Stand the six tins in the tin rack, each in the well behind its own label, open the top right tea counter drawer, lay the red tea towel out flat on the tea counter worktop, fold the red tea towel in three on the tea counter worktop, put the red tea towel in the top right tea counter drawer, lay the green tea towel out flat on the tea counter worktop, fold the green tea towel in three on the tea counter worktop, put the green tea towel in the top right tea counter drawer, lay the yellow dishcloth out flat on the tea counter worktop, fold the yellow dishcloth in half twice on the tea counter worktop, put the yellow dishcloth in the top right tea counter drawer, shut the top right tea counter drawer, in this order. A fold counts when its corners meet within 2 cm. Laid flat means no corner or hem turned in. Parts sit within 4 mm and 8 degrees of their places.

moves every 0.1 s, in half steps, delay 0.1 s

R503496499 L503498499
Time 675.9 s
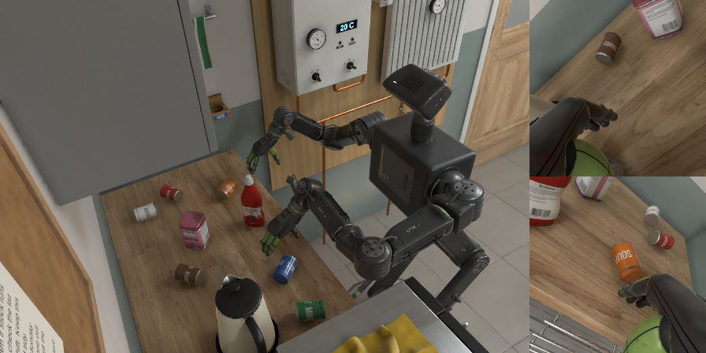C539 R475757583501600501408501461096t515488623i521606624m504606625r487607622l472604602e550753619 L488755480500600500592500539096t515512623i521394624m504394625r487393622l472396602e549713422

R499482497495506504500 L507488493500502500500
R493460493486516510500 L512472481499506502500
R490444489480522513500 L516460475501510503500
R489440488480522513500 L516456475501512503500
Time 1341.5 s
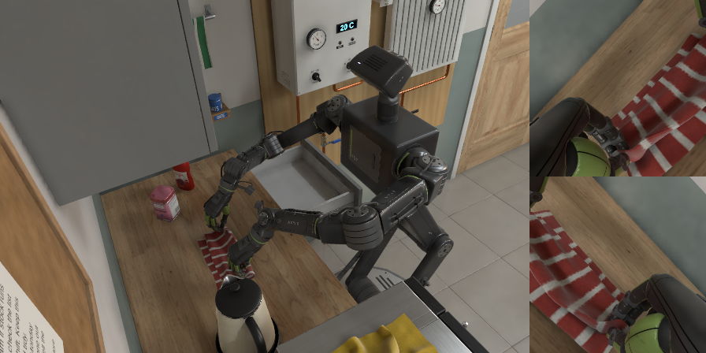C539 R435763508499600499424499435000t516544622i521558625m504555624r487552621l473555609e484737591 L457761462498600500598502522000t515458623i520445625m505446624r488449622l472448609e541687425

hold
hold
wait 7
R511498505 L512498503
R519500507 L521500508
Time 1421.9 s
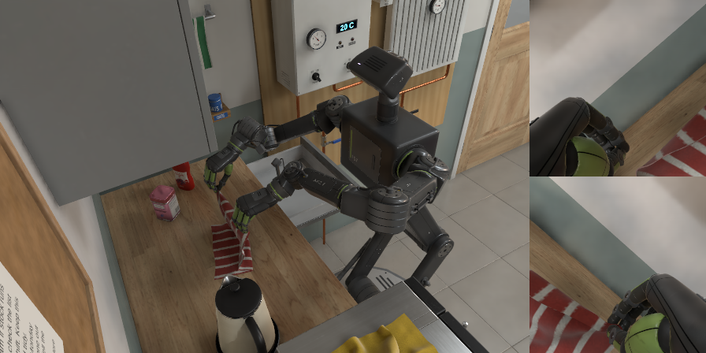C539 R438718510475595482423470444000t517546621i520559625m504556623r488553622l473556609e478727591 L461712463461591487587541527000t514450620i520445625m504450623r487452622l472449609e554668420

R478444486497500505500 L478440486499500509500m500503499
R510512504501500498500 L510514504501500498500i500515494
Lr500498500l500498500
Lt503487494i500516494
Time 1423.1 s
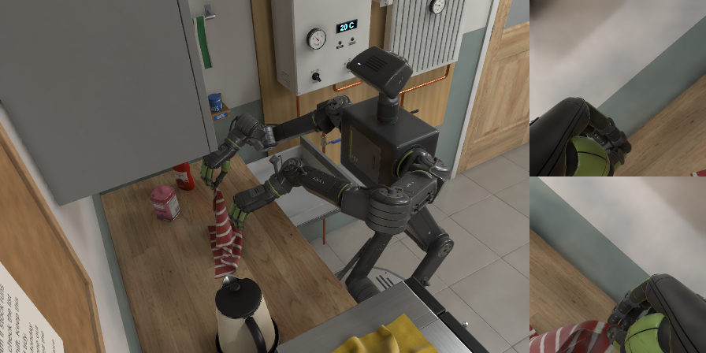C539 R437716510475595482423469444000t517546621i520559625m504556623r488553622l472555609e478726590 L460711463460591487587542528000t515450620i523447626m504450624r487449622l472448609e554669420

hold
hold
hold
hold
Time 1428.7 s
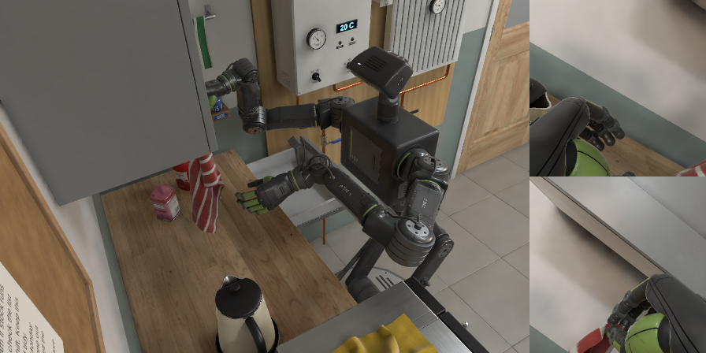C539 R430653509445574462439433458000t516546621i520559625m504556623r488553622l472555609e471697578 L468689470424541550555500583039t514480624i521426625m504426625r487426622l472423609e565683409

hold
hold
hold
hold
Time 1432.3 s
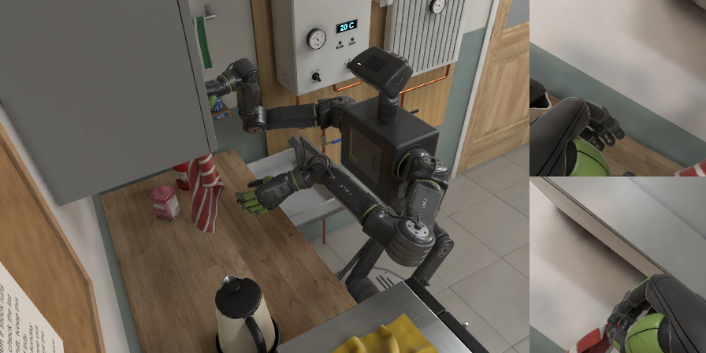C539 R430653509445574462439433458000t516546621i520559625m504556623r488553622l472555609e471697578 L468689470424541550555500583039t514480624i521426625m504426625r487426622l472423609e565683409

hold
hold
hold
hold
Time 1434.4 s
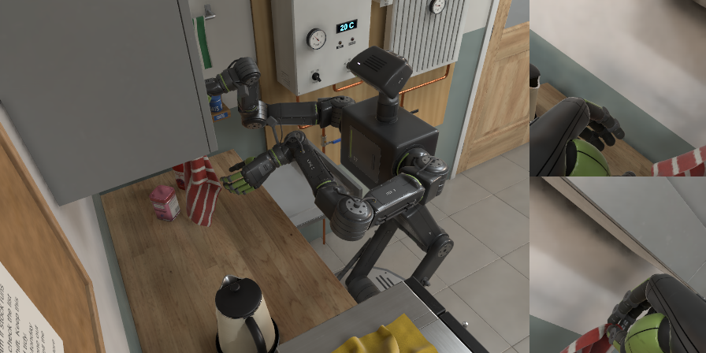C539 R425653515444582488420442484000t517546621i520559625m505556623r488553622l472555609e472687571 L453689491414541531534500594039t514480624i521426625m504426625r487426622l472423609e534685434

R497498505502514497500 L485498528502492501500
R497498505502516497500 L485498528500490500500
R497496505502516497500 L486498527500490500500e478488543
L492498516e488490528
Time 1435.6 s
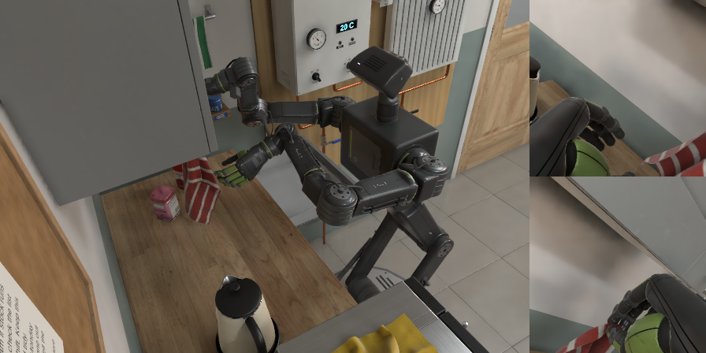C539 R424653517445584496417445494000t517546621i520559625m505556623r488553622l472555609e473684568 L449689498412541524527500596039t514480624i521426625m504426625r487426622l472423609e529683444

hold
L503498499
hold
hold
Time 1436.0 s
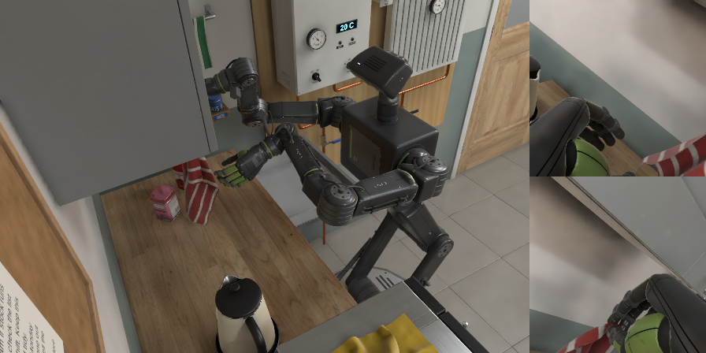C539 R424653517445584496417445493000t517546621i520559625m505556623r488553622l472555609e473684568 L449689498412540524527500596039t514480624i521426625m504426625r487426622l472423609e529683444

hold
hold
hold
hold
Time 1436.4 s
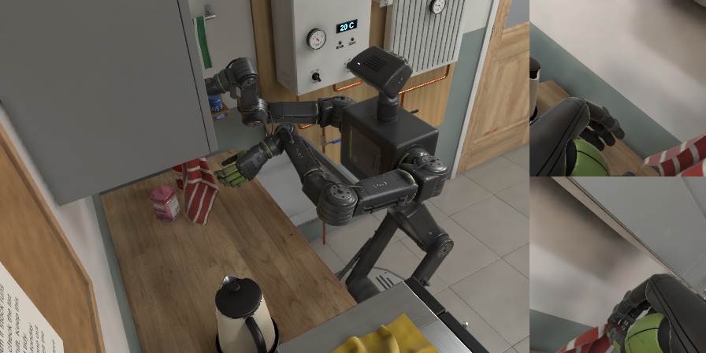C539 R424653517445584496417445493000t517546621i520559625m505556623r488553622l472555609e473684568 L449689498412541524527500596039t514480624i521426625m504426625r487426622l472423609e529683444

hold
hold
hold
hold
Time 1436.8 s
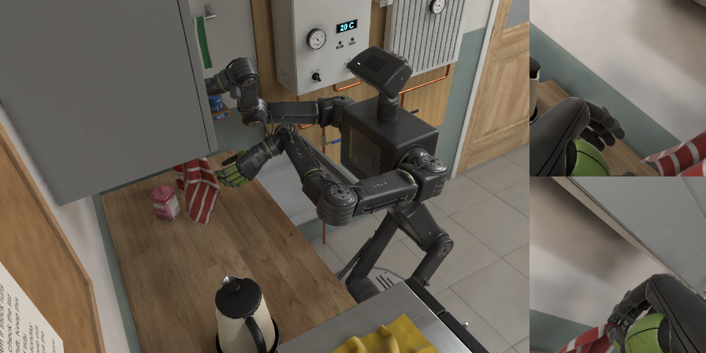C539 R424653517445584496417445493000t517546621i520559625m505556623r488553622l472555609e473684568 L449689498412541524527500596039t514480624i521426625m504426625r487426622l472423609e529683444

hold
hold
hold
hold
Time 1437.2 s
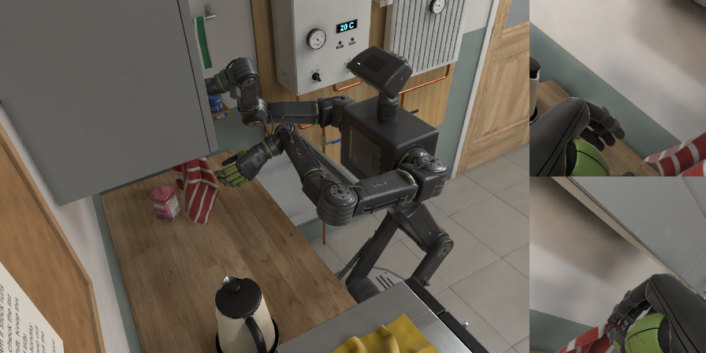C539 R424653517445584496417445493000t517546621i520559625m505556623r488553622l472555609e473684568 L449689498412541524527500596039t514480624i521426625m504426625r487426622l472423609e529683444

hold
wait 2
L486502503
L467508508t501499500l500501500
L460510511t501500500i500501500
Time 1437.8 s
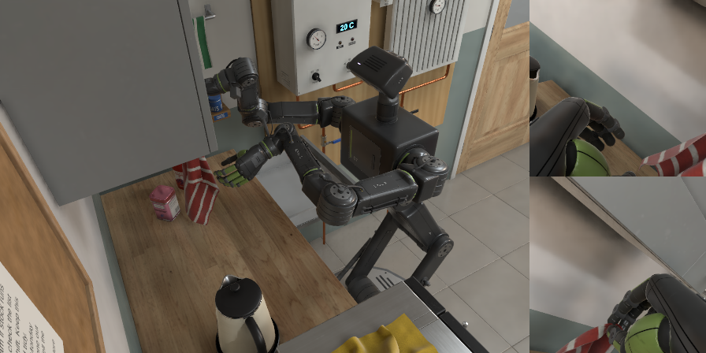C539 R424653517445584496417445493000t517546621i520559625m505556623r488553622l472555609e473684568 L446690498412541525527499596039t514480624i521426625m504426625r487426622l472423609e527684446

L460510511i499500500
L461512509499500502500t500495500i500502500m500501500e489502526
L462512507t500501500i500499500m500499500r500501500l500501500
L464510506500498500500t500495500i500503500m500502500
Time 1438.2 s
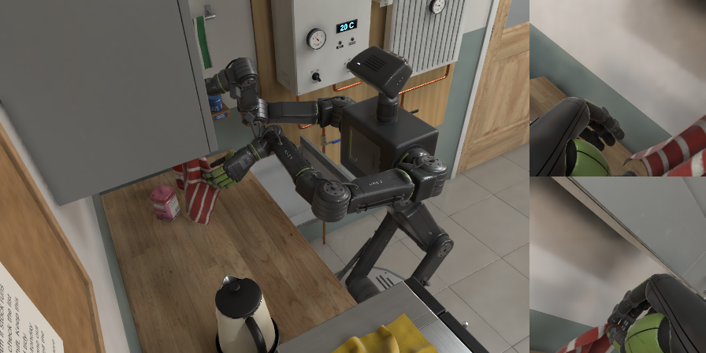C539 R424653517445584496417445493000t517546621i520559625m505556623r488553622l472555609e473684568 L436693501412540524527500596036t515478624i521427625m504426625r487426622l472424609e525685451

L465512504t500501500i500500501m500500501
L464516506500496500500t500495500i500503500m500501500r500501500
L466516502499494502500t500502500i500501500m500501500
L480508502i500500499
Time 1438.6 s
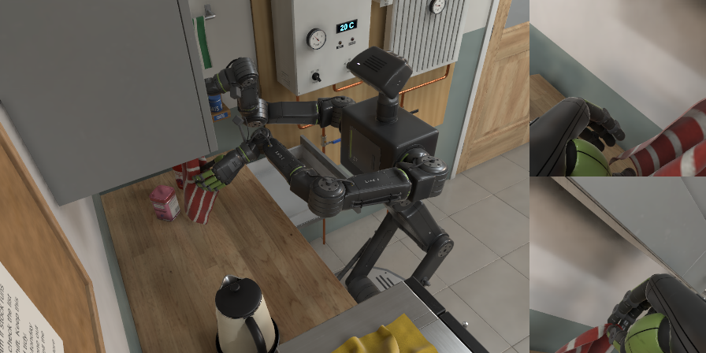C539 R424653517445584496417445493000t517546621i520559625m505556623r488553622l472555609e473684568 L428696502411541522524500597033t515475624i521429626m504427625r487427622l472425609e522688458

Li500499500
hold
Lt500496500i500504500m500505500r500506500l500506500
Li500505500
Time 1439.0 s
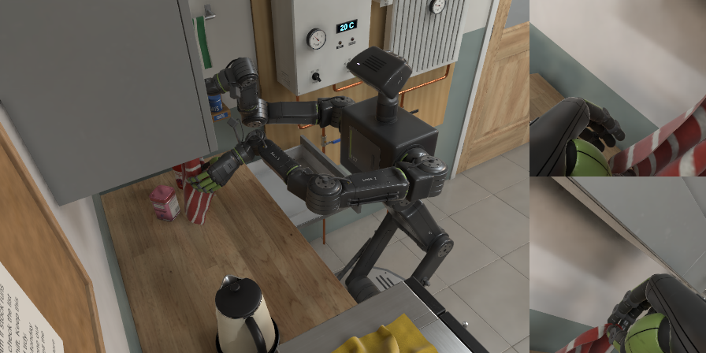C539 R424653517445584496417445493000t517546621i520559625m505556623r488553622l472555609e473684568 L426697502411540521523500597035t515478624i521428625m504428625r487428622l472425609e522688459

Lt500496500i500505500m500505500r500506500l500506500
Lt500497500i500505500m500505500r500504500l500504500
Lt500497500
Lt500497500m500502500
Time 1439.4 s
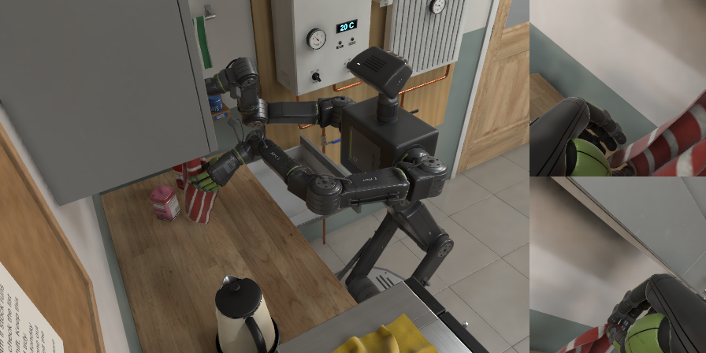C539 R424653517445584496417445493000t517546621i520559625m505556623r488553622l472555609e473684568 L426697502411540521523500597023t515473624i521435625m504435625r487435622l472433609e522688459

Lt500494499i500504499m500502499r500506500l500506500
Lt500498500i500501500m500500499r501500500l500501500
Lt500494498i500503499m500502499r500505500l501505500
Lt500498501i500503501m500504501r500506500l501505500
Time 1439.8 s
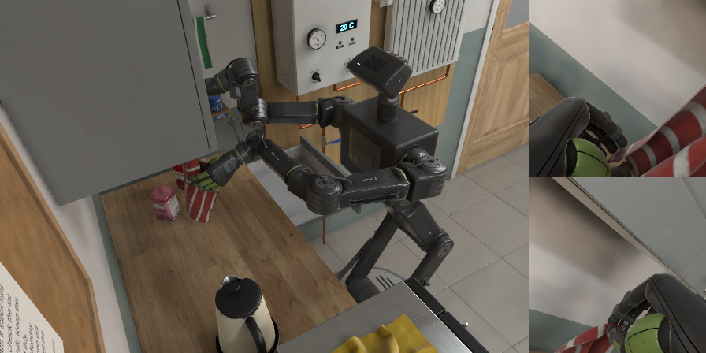C539 R424653517445584496417445493000t517546621i520559625m505556623r488553622l472555609e473684568 L426697502411540521523500597016t515469624i521438625m504437624r488438622l472436609e522688459

Lm500503501
Lt499499501i500504500m500504500r500506499l500505500
Lt500496500i500506500m500505500r500506500l500504500
Lt500495500i500506500m500505500r500505500l500504500
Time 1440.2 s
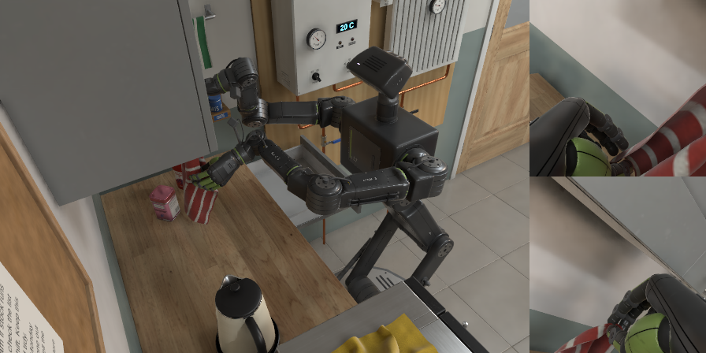C539 R424653517445584496417445493000t517546621i520559625m505556623r488553622l472555609e473684568 L426697502411540521523500597009t515466624i521442625m504442625r487446622l473443609e522688459

Lt500495500i500506500m500505500r500505500l500505500
Lt500495500i500506499m500505500r500504500l500505500
Lt500495500i500506499m500505500l500505500
Lt500494500m500505500
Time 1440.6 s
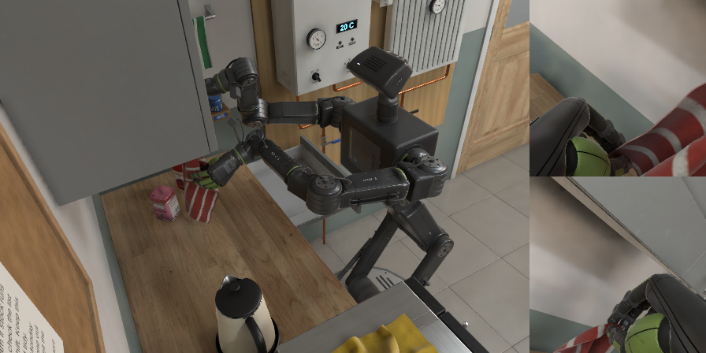C539 R424653517445584496417445493000t517546621i520559625m505556623r488553622l472555609e473684568 L426697502411540521523500597000t515462625i521448626m504448626r487452622l472449609e522688459

Lt500492499m500505499
Lt501488496i499508497m500503498
Lt502476490i498515494m501506496
Lt504466483i498520491m501509495
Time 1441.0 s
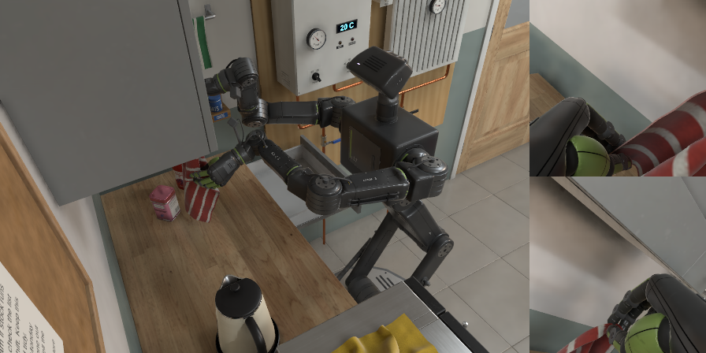C539 R424653517445584496417445493000t517546621i520559625m505556623r488553622l472555609e473684568 L426697502411540521523500597000t515460626i521448626m504450626r487453622l472451609e522688459

Lt504466483i498521491
hold
Lm501509495
hold
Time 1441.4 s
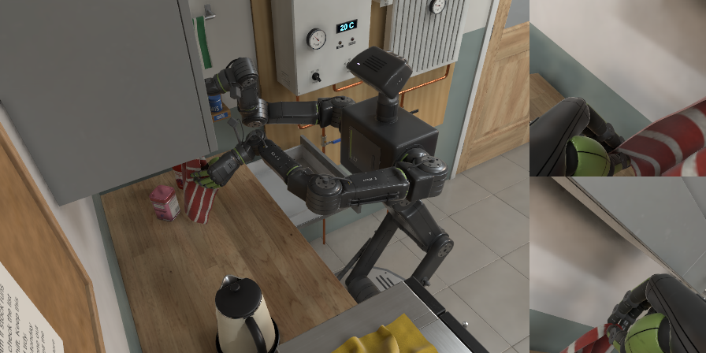C539 R424653517445584496417445493000t517546621i520559625m505556623r488553622l472555609e473684568 L426697502411540521523500597000t515459625i521450626m504451625r487453622l472451609e522688459

hold
hold
hold
hold
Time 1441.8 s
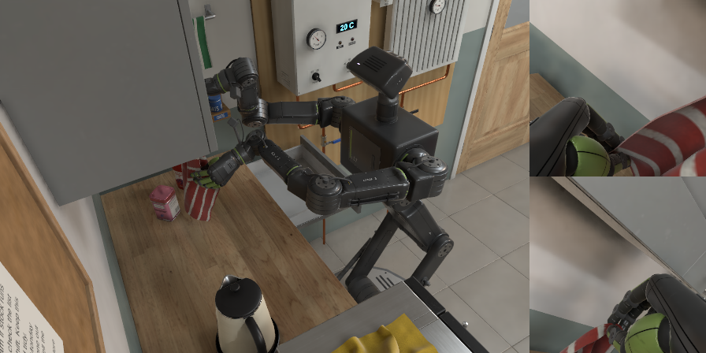C539 R424653517445584496417445493000t517546621i520559625m505556623r488553622l472555609e473684568 L426697502411540521523500597000t515459625i521450626m505451625r487453622l472451609e522688459

hold
hold
hold
hold
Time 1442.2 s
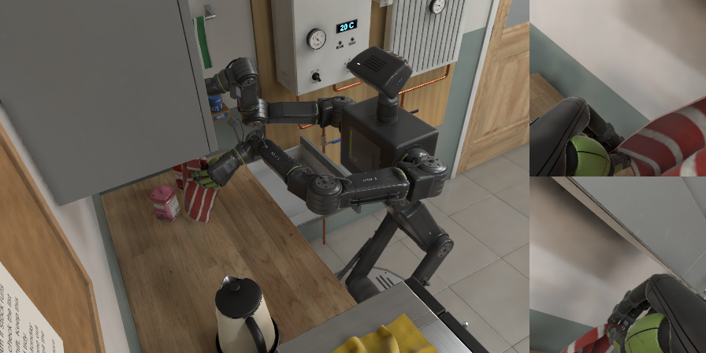C539 R424653517445584496417445493000t517546621i520559625m505556623r488553622l472555609e473684568 L426697502411540521523500597000t515459625i521450626m505451625r487453622l472451609e522688459

hold
hold
hold
hold
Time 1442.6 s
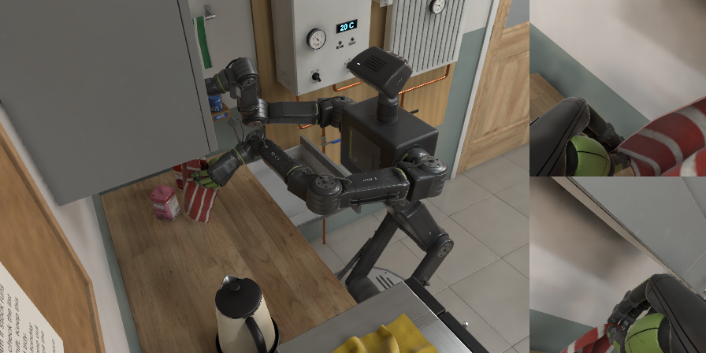C539 R424653517445584496417445493000t517546621i520559625m505556623r488553622l472555609e473684568 L426697502411540521523500597000t515459625i521450626m505451625r487453622l472451609e522688459

hold
hold
hold
R503502495500498500500 L507496485494502499500
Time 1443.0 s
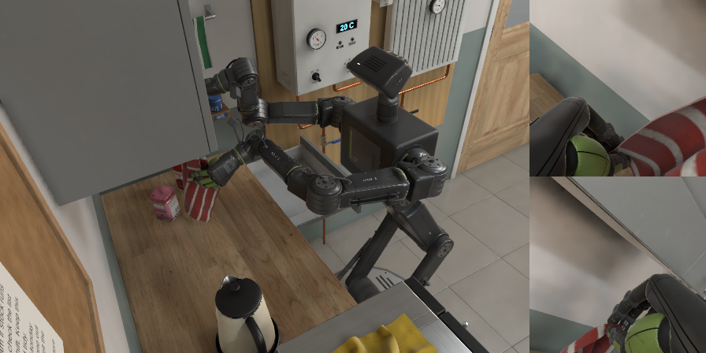C539 R424653517445584496417445493000t517546621i520559625m505556623r488553622l472555609e473684568 L426697502411540521523500597000t515459625i521450626m505451625r487453622l472451609e522688459

R503506492501494498500 L511496474488506497500
R500508488501492498500 L513494464484506495500
R500510488501490498500 L514492462481508493500e514482466
R500512488501490498500 L515490460478508493500e519476462
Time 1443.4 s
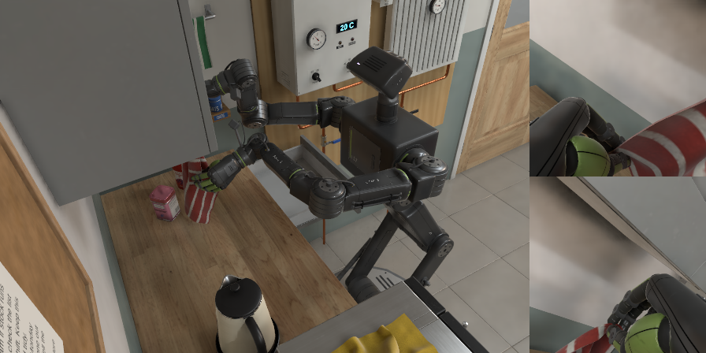C539 R423655515447584494416446489000t517546621i520559625m505556623r488553622l472555609e473686568 L428697495414546520528511595000t515459625i521450626m505451625r487453622l472451609e525686452

R500514488499490497500 L517488458475508494500
R500514488499488497500e497510508 L518486457474510493500
R499516487502488497500 L519484455474510493500
R498516485502488497500 L517482454472510492500
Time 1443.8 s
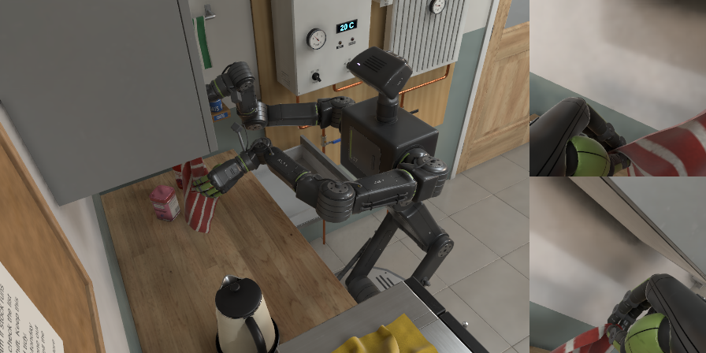C539 R422659512449586490416448481000t517546621i520559625m505556623r488553622l472555609e472688570 L431694486417554517535527590000t515459625i521450626m505451625r487453622l472451609e529681443

R499518483501486498500 L517482454470512491500
R501518484501486498500 L517480454470512491500
R501518484500486496500 L518476457470512491500
R498516485500486496500 L515476460470512491500e530470471
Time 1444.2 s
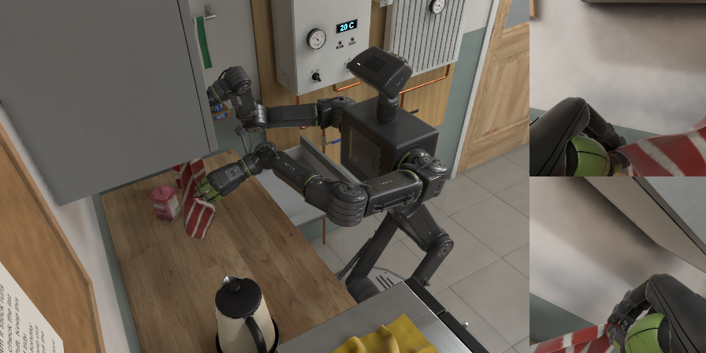C539 R421663508453587485417451472000t517546621i520559625m505556623r488553622l472555609e472691570 L434691476422562511545543578000t514458625i521450626m505451625r487453622l472451609e535677435

R498518485501486498500 L514474459468512492500
R498520485501486498500 L514474462468512492500
R498520485500486496500 L513472464470512491500
R498518485500486496500 L513472468470512491500
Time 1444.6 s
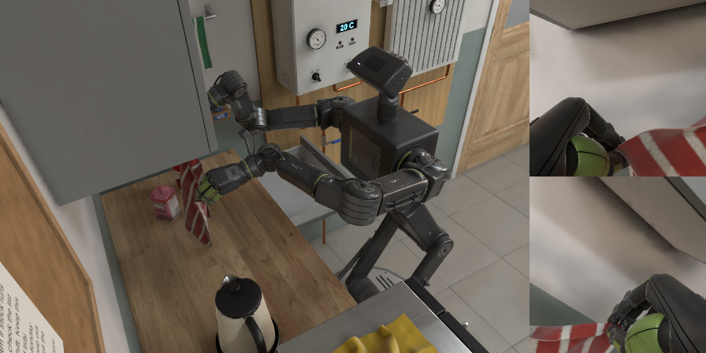C539 R420668505457588481420453463000t516546621i520559625m505556623r488553622l472555609e472695570 L436686468427568502555557562000t514458625i521450626m505451625r487453622l472451609e542671430

R498516485501486498500 L512470470470510491500
R499516487501486498500 L511470471472510492500e524472492
R499516487501488498500 L510470476474510493500
R499516487502488497500 L508472479474510493500
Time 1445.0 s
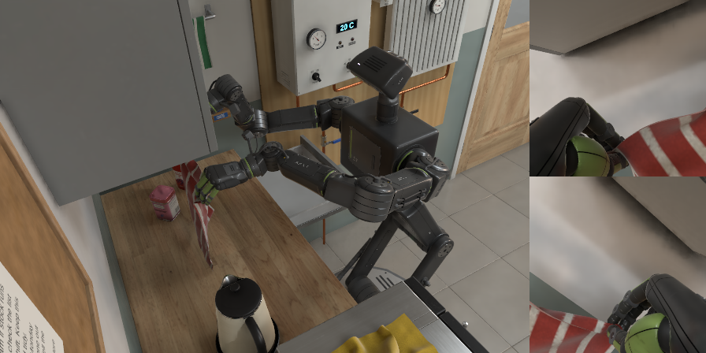C539 R420672502460589478422455456000t516546621i520559625m505556623r488553622l472555609e472697570 L438681462431572494562564546000t513458624i521450625m505451625r487453622l472451609e546666428

R499514487499488497500 L506474483474510493500
R499512490499490497500 L505474484478510493500
R499512490501492498500 L506474487480508494500
R501510491501492498500 L506478490482506496500
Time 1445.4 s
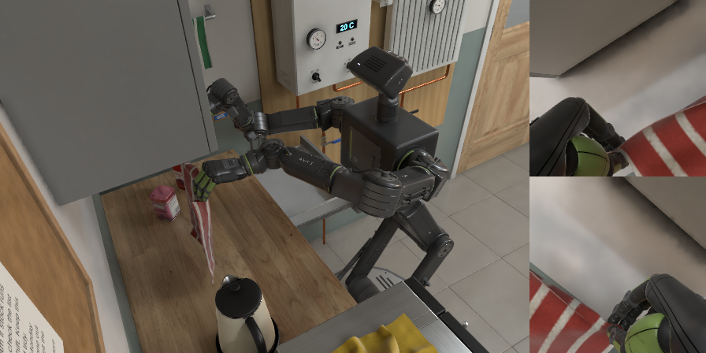C539 R419675499465590476426457449000t516546621i520559625m505556623r488553622l472555609e472699570 L439675458434573484568567528000t513457624i521451625m505450625r487453622l472451609e551661427

R500508493501492498500 L504482493483506497500
L505488496
R503500499
hold
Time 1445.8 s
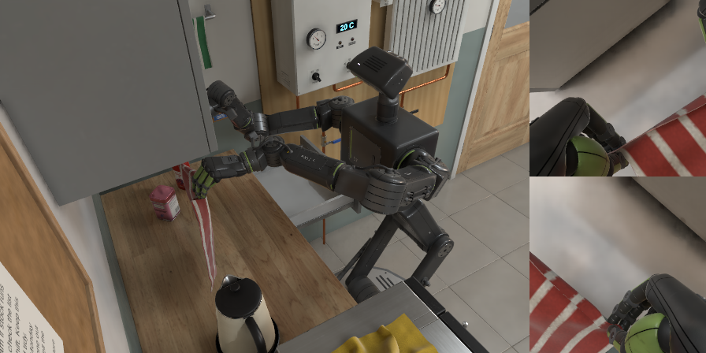C539 R418677498466591475427458446000t516546621i520559625m505556623r488553622l472555609e472700570 L439673456435573481570568521000t513457624i521451625m505450625r487453622l472451609e552660427

hold
hold
hold
hold
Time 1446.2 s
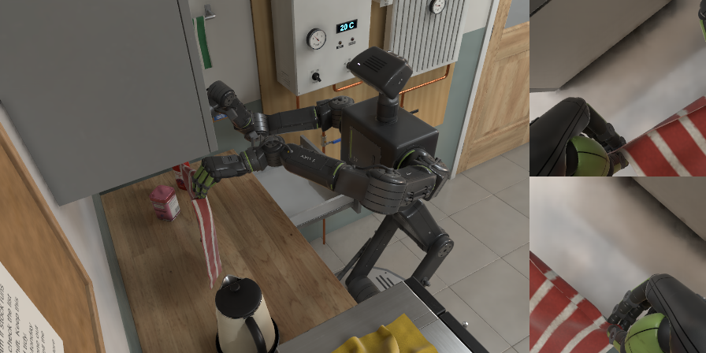C539 R419677498466591475427458446000t516546621i520559625m505556623r488553622l472555609e472700570 L439673456435573481570568521000t513457624i521451625m505450625r487453622l472451609e552660427

R503496502
hold
hold
hold
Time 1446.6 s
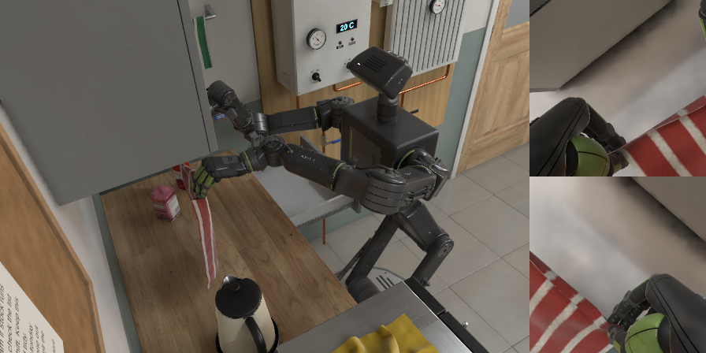C539 R419677498466591475427458446000t516546621i520559625m505556623r488553622l472555609e472700570 L439673456435573481570568521000t513457624i521451625m505450625r487453622l472451609e552660427

hold
hold
hold
hold
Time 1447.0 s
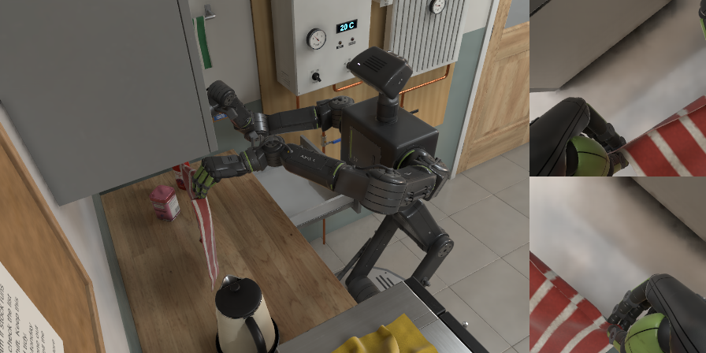C539 R419677498466591475427458446000t516546621i520559625m505556623r488553622l472555609e472700570 L439673456435573481570568521000t513457624i521451625m505450625r487453622l472451609e552660427

hold
hold
hold
hold
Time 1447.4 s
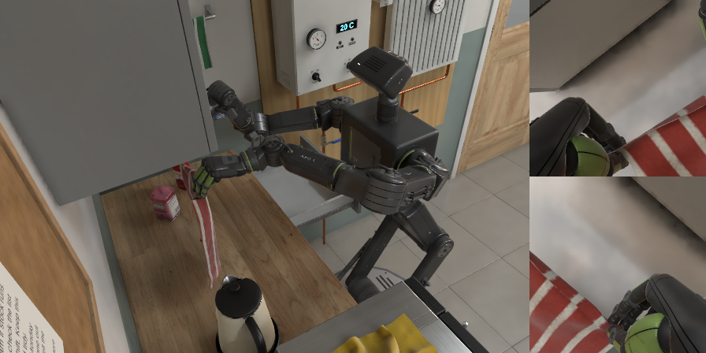C539 R419677498466591475427458446000t516546621i520559625m505556623r488553622l472555609e472700570 L439673456435573481570568521000t513457624i521451625m505450625r487453622l472451609e552660427

hold
hold
hold
hold
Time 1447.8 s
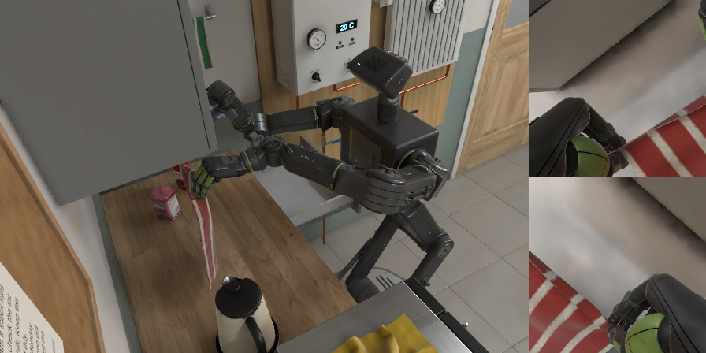C539 R419677498466591475427458446000t516546621i520559625m505556623r488553622l472555609e472700570 L439673456435573481570568521000t513457624i521451625m505450625r487453622l472451609e552660427

hold
hold
hold
hold
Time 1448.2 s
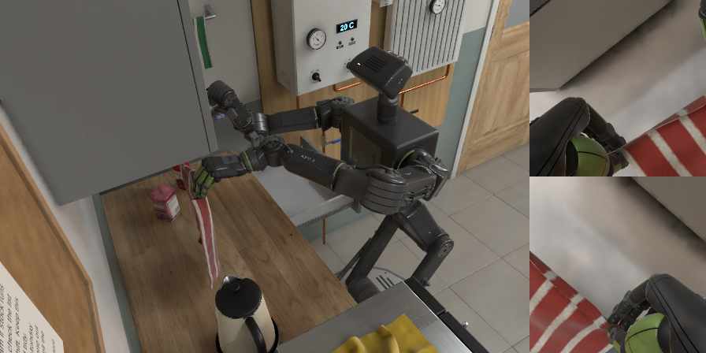C539 R419677498466591475427458446000t516546621i520559625m505556623r488553622l472555609e472700570 L439673456435573481570568521000t513457624i521451625m505450625r487453622l472451609e552660427

hold
hold
hold
hold
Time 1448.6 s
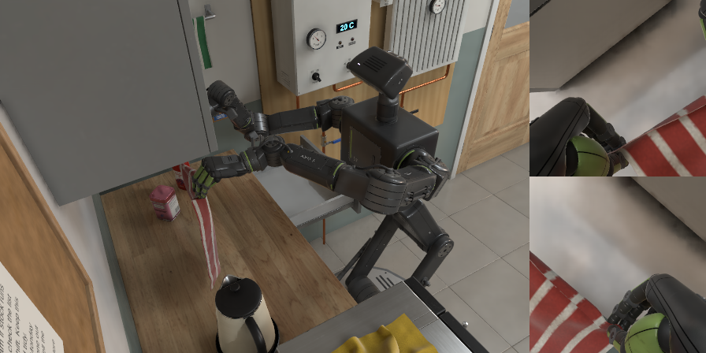C539 R419677498466591475427458446000t516546621i520559625m505556623r488553622l472555609e472700570 L439673456435573481570568521000t513457624i521451625m505450625r487453622l472451609e552660427

hold
hold
hold
hold
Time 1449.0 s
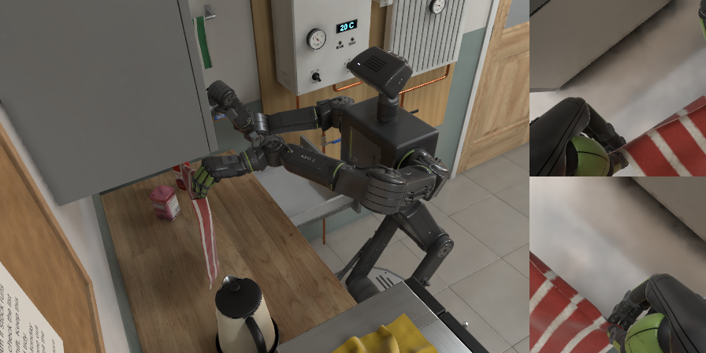C539 R419677498466591475427458446000t516546621i520559625m505556623r488553622l472555609e472700570 L439673456435573481570568521000t513457624i521451625m505450625r487453622l472451609e552660427

hold
hold
hold
hold
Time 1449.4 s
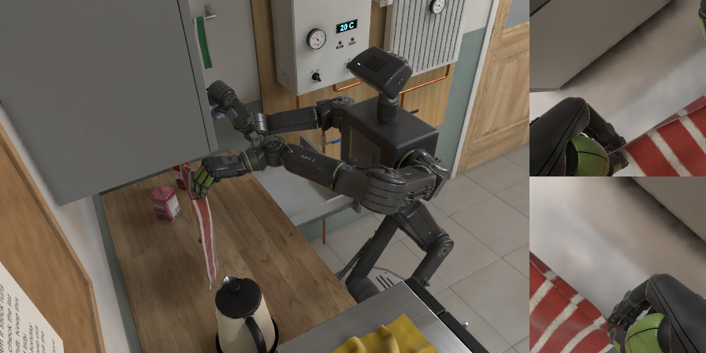C539 R419677498466591475427458446000t516546621i520559625m505556623r488553622l472555609e472700570 L439673456435573481570568521000t513457624i521451625m505450625r487453622l472451609e552660427

hold
hold
hold
hold
